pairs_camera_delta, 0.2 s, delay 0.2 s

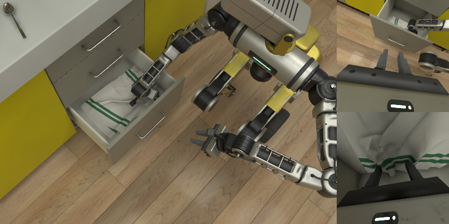R -88 -112 1780, 21 -7 98, -86 -49 15, 64. L 104 93 1280, -65 -8 75, 52 -77 37, 28. Camera 1765, 6 -39 -92

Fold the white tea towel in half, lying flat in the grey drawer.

R: position x=+0 y=+1 z=-13 rotation rx=-0.3 ry=+1.1 rz=+2.2 grip=-10 | L: position x=+0 y=+0 z=+0
